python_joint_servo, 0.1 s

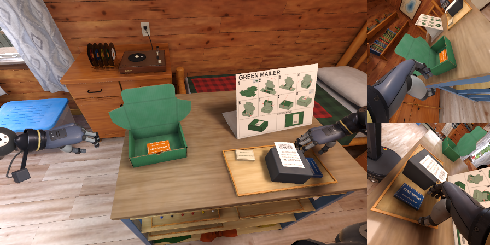R joints 33 68 -32 40 109 -93 -116, 396 -619 50, 0 -1 -100, 23 97 -1, 72, tips 15 3 125, 21 90 125, 4 90 126, -12 91 121, -27 90 109. L joints 61 68 -73 103 111 -38 -60, 535 233 153, 29 -16 -94, -29 93 -25, 30, tips 15 -24 124, 24 -69 125, 7 -69 125, -10 -40 66, -22 -39 59. Torso joints 760. Base. Head -12 46. Camera 129 -18 632, 68 -15 -72, -22 -98 0
right.servo_j([0.569, 1.188, -0.557, 0.702, 1.906, -1.630, -2.024])
right.gripper.move(0.072)
right.move_thumb(0.015, 0.003, 0.125)
right.move_index(0.021, 0.090, 0.125)
right.move_middle(0.004, 0.090, 0.126)
right.move_ring(-0.012, 0.091, 0.121)
right.move_little(-0.027, 0.090, 0.109)
left.servo_j([1.068, 1.186, -1.271, 1.799, 1.938, -0.659, -1.045])
left.gripper.move(0.030)
left.move_thumb(0.015, -0.024, 0.124)
left.move_index(0.024, -0.069, 0.125)
left.move_middle(0.007, -0.069, 0.125)
left.move_ring(-0.010, -0.040, 0.066)
left.move_little(-0.022, -0.039, 0.059)
torso.move(0.760)
base.move(0.000, 0.000, 0.000)
head.move(-0.218, 0.803)

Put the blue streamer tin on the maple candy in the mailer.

right.servo_j([0.502, 1.215, -0.531, 0.739, 1.956, -1.617, -2.019])
right.move_middle(0.004, 0.091, 0.126)
right.move_little(-0.028, 0.092, 0.108)
left.gripper.move(0.029)
left.move_little(-0.021, -0.039, 0.059)
